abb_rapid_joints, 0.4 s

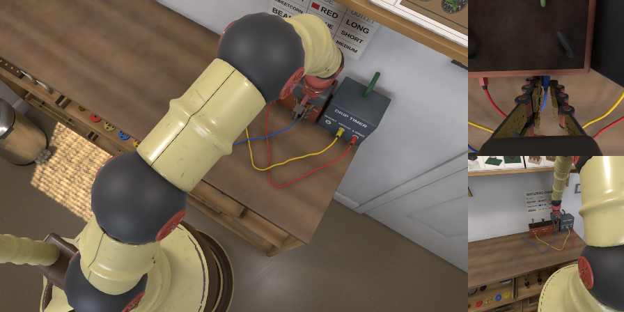R joints 10 35 30 76 0 37 -11, 674 -112 65, 2 0 -100, 2 -100 0, 12. Torso joints 330. Base. Camera 140 -157 986, 31 15 -94, 53 -85 4
MoveAbsJ [10.0,35.2,29.6,76.2,0.3,37.5,-11.3], vmax, fine, tool0;
g_MoveTo 12.3;
Set_torso [330.0];
Set_base [0.0,0.0,0.0];

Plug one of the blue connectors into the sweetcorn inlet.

MoveAbsJ [10.1,35.4,29.2,75.7,0.4,37.4,-11.5], vmax, fine, tool0;
g_MoveTo 0.1;
